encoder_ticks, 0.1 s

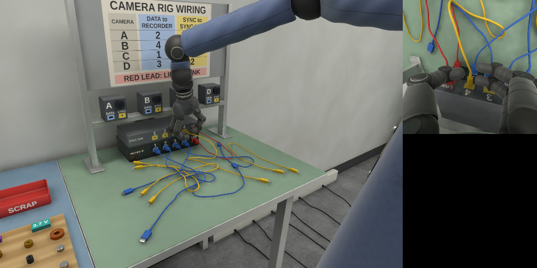R joints 99 18 -119 76 -72 2 55, 941 -165 878, 14 -20 -97, -3 98 -21, 21, tips 0 -22 159, 15 21 160, -15 21 160. Torso joints 706. Base. Camera 63 336 1296, 78 -50 -38, -53 -85 2
3180,2256,693,2910,1227,2066,2672,21,0,-22,159,15,21,160,-15,21,160,706,0,0,2048

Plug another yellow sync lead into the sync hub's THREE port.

3193,2270,701,2950,1216,2061,2688,20,0,-23,159,15,21,160,-15,21,160,706,0,0,2048
